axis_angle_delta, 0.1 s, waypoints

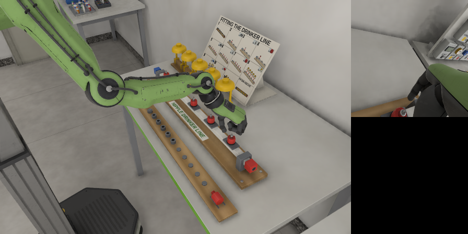R 514 -477 133, 5 3 -100, 55 -83 0, 23, tips 15 21 124, 15 73 126, 6 44 74, -10 40 66. Base. Camera -48 -939 786, 45 63 -63, 78 -62 -7

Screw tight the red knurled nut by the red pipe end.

position: 0.1 0.1 0.4; rotation: -0.35 0.45 0.82 11.8; gripper: 2.3; thumb: -0.1 0.0 0.0; index: 0.1 0.0 0.0; middle: 0.0 0.0 0.0; ring: 0.0 0.0 0.0
base: 0.0 0.0 0.0
